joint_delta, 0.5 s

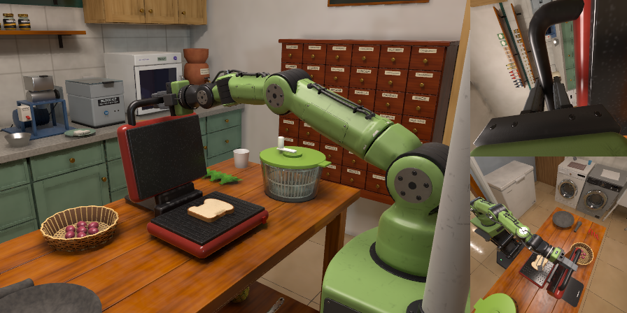R joints 6 63 -7 42 -9 -6 -86, 799 -64 364, 98 0 -17, -17 0 -98, 22. Torso joints 329. Camera -120 688 559, 61 -74 -30, -77 -64 0

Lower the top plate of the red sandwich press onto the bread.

R485357479757480429477494
